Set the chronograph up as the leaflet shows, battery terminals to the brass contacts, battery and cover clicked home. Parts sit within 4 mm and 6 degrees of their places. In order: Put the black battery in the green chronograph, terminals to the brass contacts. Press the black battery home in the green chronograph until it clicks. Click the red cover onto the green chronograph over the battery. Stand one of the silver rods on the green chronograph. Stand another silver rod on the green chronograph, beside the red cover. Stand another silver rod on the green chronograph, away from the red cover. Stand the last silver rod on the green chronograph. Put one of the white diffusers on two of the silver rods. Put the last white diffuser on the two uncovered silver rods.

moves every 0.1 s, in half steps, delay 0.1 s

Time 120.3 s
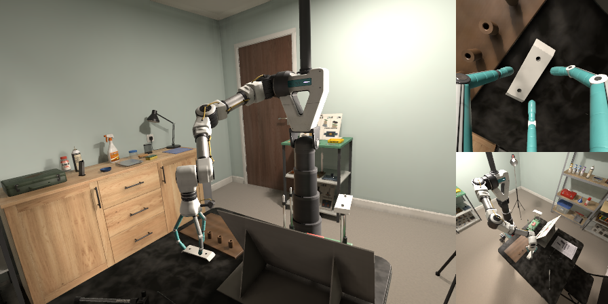C512 R458635455500600500452500413076t500456699i538522700m461522699e477514531

R504526498
R504518500t500503500i498498500m502499500
Rt500505500i496497500m504498500
R504506500t500505500i496497500
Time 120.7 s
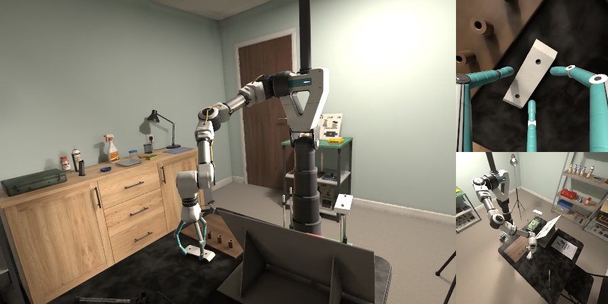C512 R458639455500600500452500413072t500458699i536521700m463521699e479517530

Rt500505500i495497500m504498500
Rt500505500i495498500m504497500
Rt500505500i495498500m504497500
Rt500505500i495497500m504497500
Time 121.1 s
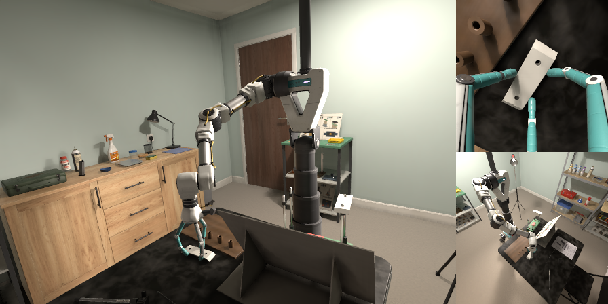C512 R458640455500600500452500412061t500464700i531519700m467519699e480517529

Rt500499500i500499500m504498500
Rt500499500m504497500
Rm504497500
Rm504497500
Rm500499500
Rt500505499i494496499m505497499
Rt500508498i491495498m508495498
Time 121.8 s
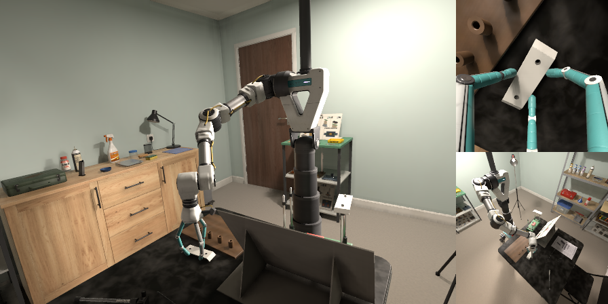C512 R458640455500600500452500412058t500462700i531518700m471517700e480517529

hold
Rt500508499m507494498
Rt500507499i497495499m505493498
hold
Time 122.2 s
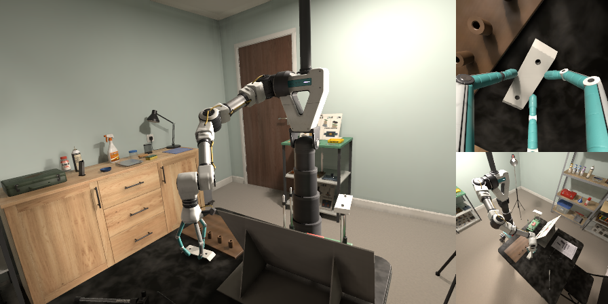C512 R458640455500600500452500413052t500464699i526517699m474517699e480517529

Rm504492499
R504494502e502496496
R504482502e496486502
R506468502e487476507
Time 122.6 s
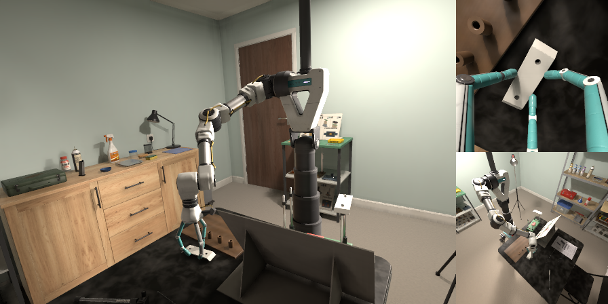C512 R458640455500600500452500413052t500463699i526516699m474516699e479516529

R512450505498500500500
R521434508496498502500i498495499m504493498
R535422511489492507500
R549414516483486515500
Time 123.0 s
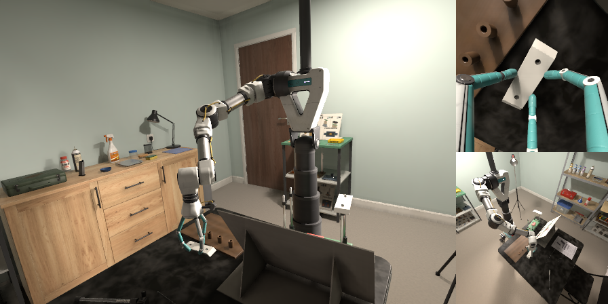C512 R460632455499600499452499412052t500463699i526516699m474516699e474509534

R559418517476478520500
R563426517472472522500i499495500m503493499e456454577
R565434517472468524500e464466573
R563440517472466524500e471474568
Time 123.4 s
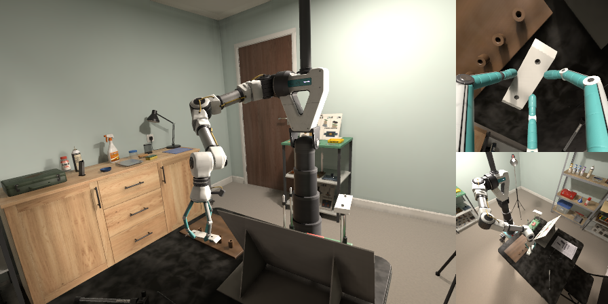C512 R467620457489598486464483408053t500463699i527516699m474516699e466501547

R565442517474466526500e477488566
R567442517474466526500
R573442518476464526500
R577442516480462524500
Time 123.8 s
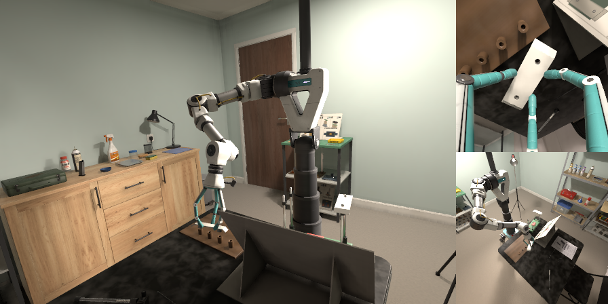C512 R476611458480593469485466407053t500463699i527515699m474516699e463500556

R583438515488458521500
R587434513496456520500
R591430511503454516500e494458494
R594430509507454515500
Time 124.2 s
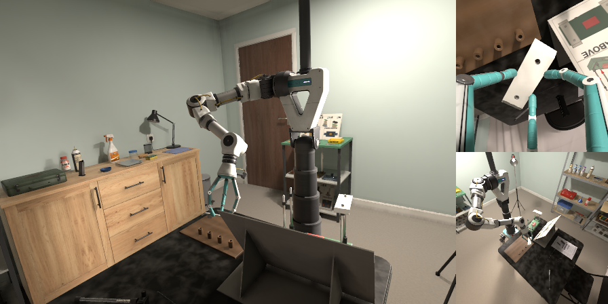C512 R488601460477588458510460409053t500463699i527515699m474516699e462498559

R598432510509452513500
R602434508509452513500
R602438508509452513500
R602442506511452511500e510450455
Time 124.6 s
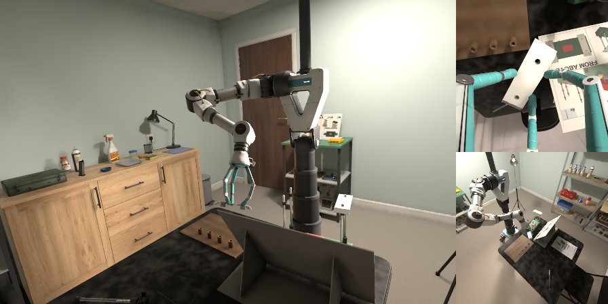C512 R503591460482588457536465414053t500463699i527515699m474516699e462490554

R596450502517454507500e517438439
R590458499524458504500e521426431
R583462497530460502500
R581466496534462499500
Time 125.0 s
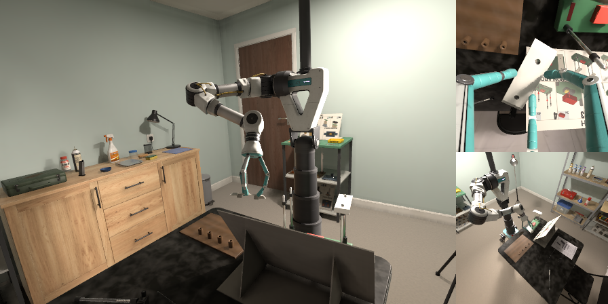C512 R518583461488591461557474422053t500463699i527515699m474516699e466480543

R579468494536464499500
R581470494538464499500
R581474492538466499500
R585476491538466499500
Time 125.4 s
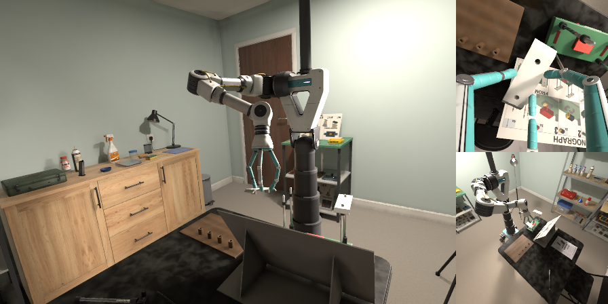C512 R531579461495597477572488432053t500463699i527515699m474516699e474469529

R587480489536470497500
R589484487532476497500
R581490488524482498500
R571494490516488499500e551498444
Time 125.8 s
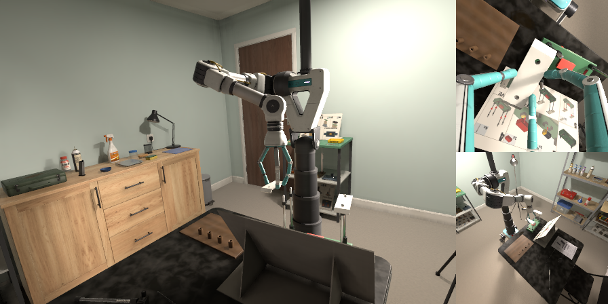C512 R544577460498600496582499443053t500463699i527515699m474516699e484465516

R555500494e537498461
R538504497e524504474
R524504500502500500500e511506487
Re504504494
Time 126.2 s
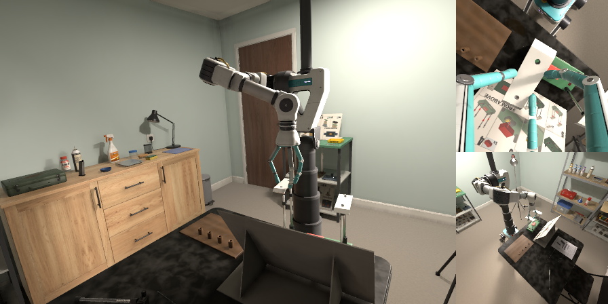C512 R552577459498600501584502446052t500463699i527515699m474516699e489465510

hold
hold
hold
R502500500500500498500
R500502500498500496500
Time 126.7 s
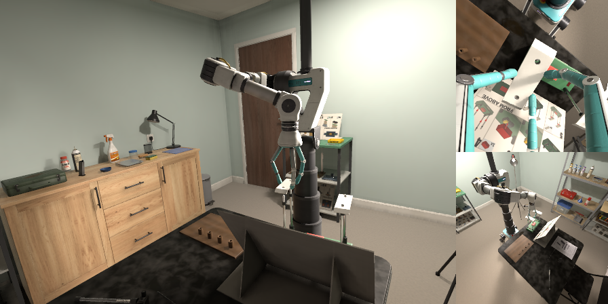C512 R553577459499600501584502446052t500463699i527515699m474516699e490465510

R500506500
R500510500
R502512500500498498500
R504514498
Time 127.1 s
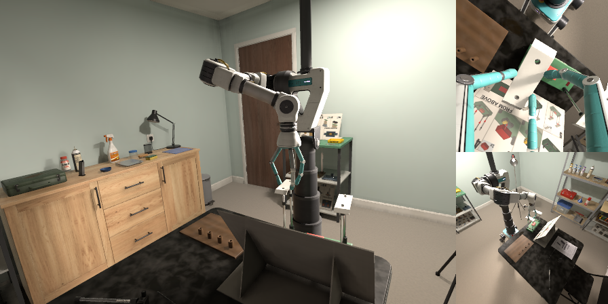C512 R553579459501600501584500446052t500463699i527515699m474516699e488466511

R504514498
R504514498
R504514500
R504514500
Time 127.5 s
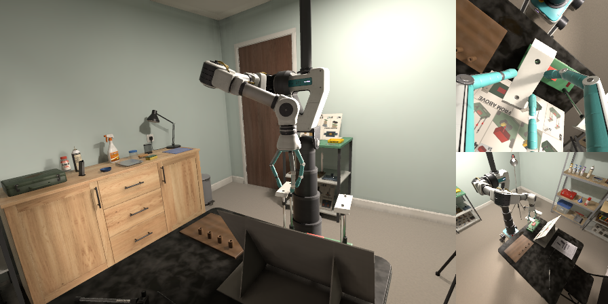C512 R553581459501600501585500447052t500463699i527515699m474516699e489468510

R502514500
R502512500
R502512500
R504512500
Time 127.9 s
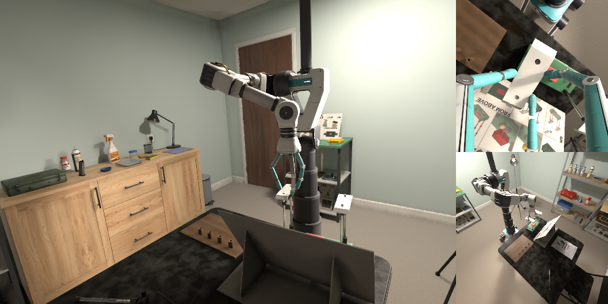C512 R553583459501600501585500447052t500463699i527515699m474516699e489470510

R504514500
R504514502
R502512502
hold
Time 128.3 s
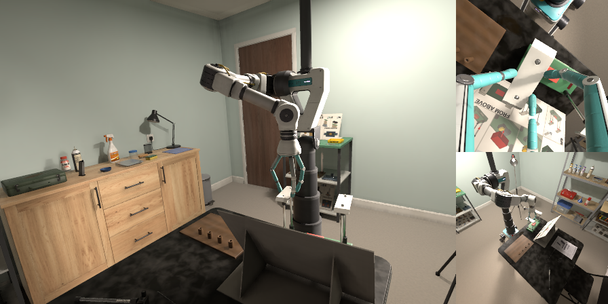C512 R553586459501600501585500447052t500463699i527515699m474516699e489472509

R502502500
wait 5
R504500500
hold
hold
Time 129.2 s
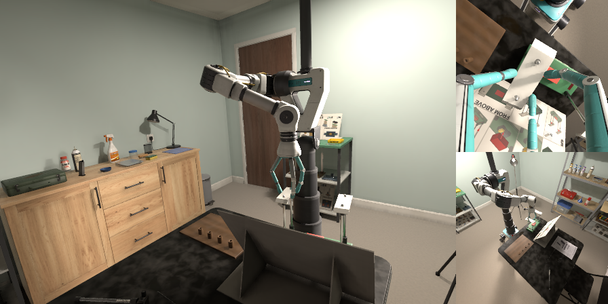C512 R553587459501600501585500447052t500463699i527515699m474516699e489472509

R502498498t500504500i500498500m502497500
Rt500500501i500500501m500500501
Rt500499500i501500500m499500500
Rt500499500i502501500m498501500
Rt500498499m498501499
Rt500498500i503502500m497501500
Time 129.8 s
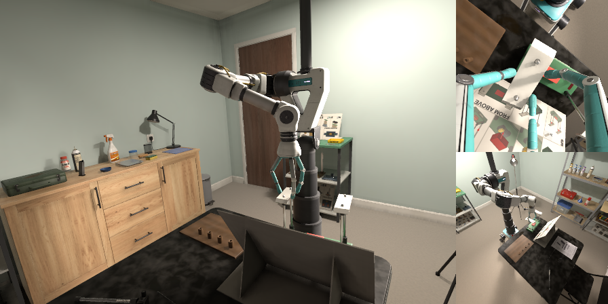C512 R553587459501600501585500447057t500461700i528517700m473517699e489472509

Rt500493500i509505500m491505500
Rt500495500m491504500
Rt500498500m493503500
hold
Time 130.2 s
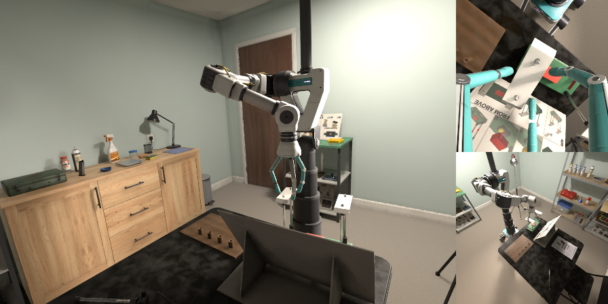C512 R553587459501600501585500447073t500455699i537521700m464521699e489472509

Rt500502500
Rt500501500
hold
R504496500t500499500i502501500m498501500
R502486502
R502472502
R502454502
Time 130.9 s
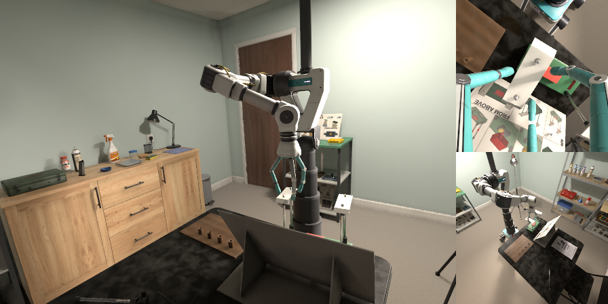C512 R553586459501600501585500447076t500456699i538522700m462522699e489471509

R504440502498500502500t500497500i502501500m497501500e495458514
R506430506488500501500t500492500i507504500m493504500e486446527
R503426512476500502500t500488500i510506500m490506500e473448542
R502432520466500501500t500491500e460460555
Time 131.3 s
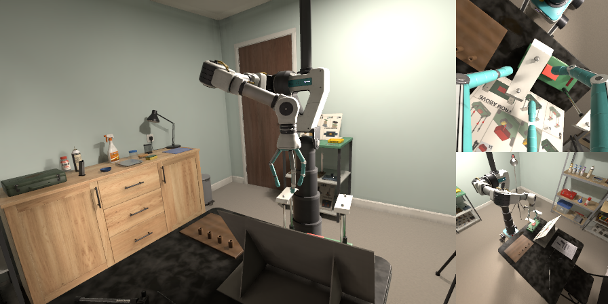C512 R553577459501600498585498447086t500450700i543525700m457524699e487464513

R502444528458500501500e455476561
R503458532454500500500
R509466533452500500500e460500553
R531470518456498497500e513428517
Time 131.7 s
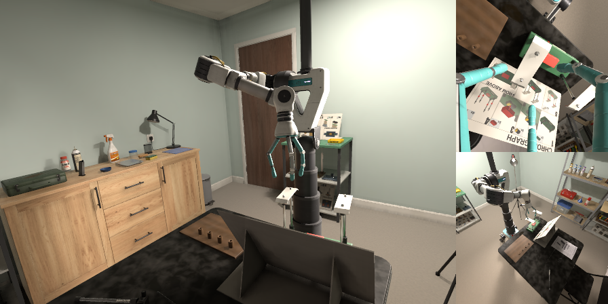C512 R552568461499597475585487448100t500444700i549528700m451528699e480461522

R535478513466498495500e583340487
R514488523482498499500e650270476
R489498531498500502500e647298490
R478500530e600370504
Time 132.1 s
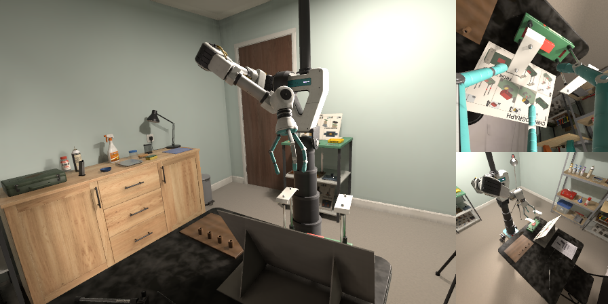C512 R556565463501591458585477453100t500444700i549528700m451528699e497434519

hold
hold
hold
hold
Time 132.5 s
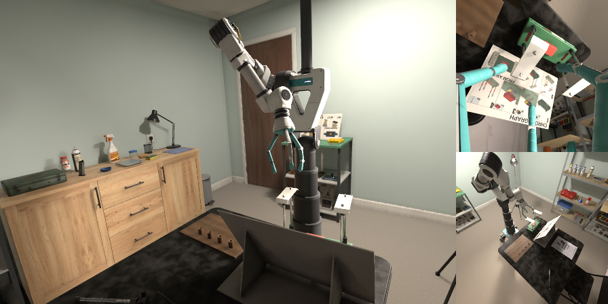C512 R553565466500592460585479451100t500444700i549528700m451528699e503427520

hold
hold
hold
hold
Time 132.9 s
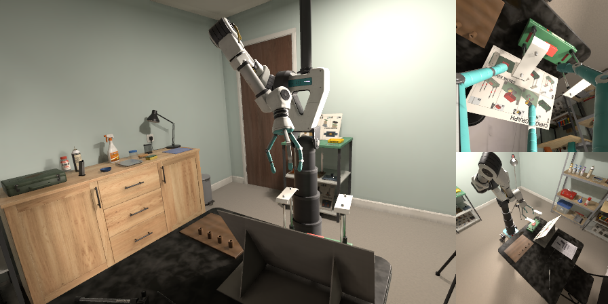C512 R553565466500592460585479451100t500444700i549528700m451528699e503427520

hold
hold
hold
hold
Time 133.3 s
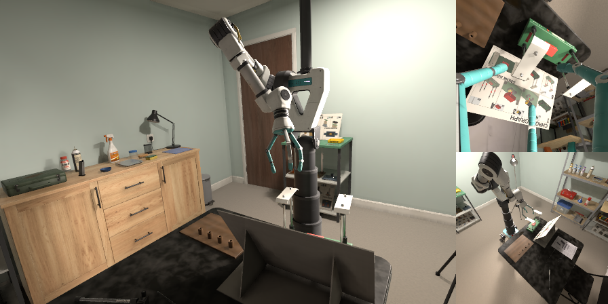C512 R553565466500592460585479451100t500444700i549528700m451528699e503427520

hold
hold
hold
hold
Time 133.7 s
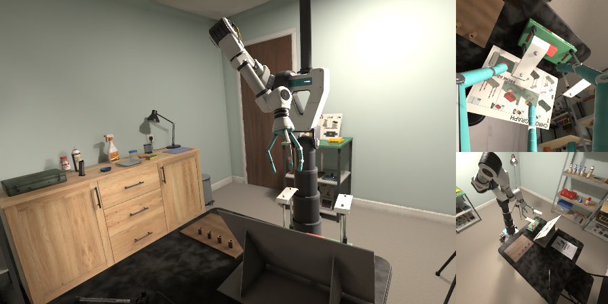C512 R553565466500592460585479451100t500444700i549528700m451528699e503427520

done
